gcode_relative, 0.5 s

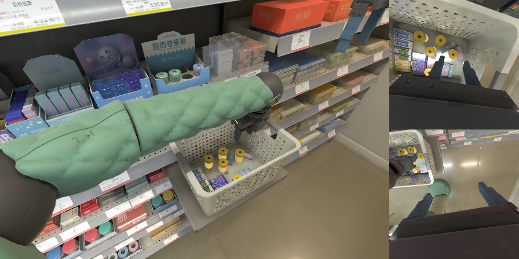R 574 -492 1377, 0 0 -100, 0 -100 0, 110. L 685 -276 1095, 23 -8 -97, -14 -99 5, 45. Camera 417 97 1533, 61 -39 -69, -58 -81 -5

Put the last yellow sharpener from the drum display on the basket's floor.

T1 G91 G1 X-0.1 Y-0.1 Z0.0
T2 G91 G1 X-9.0 Y11.4 Z106.6 A2.3 B0.4 C0.0 S44.8
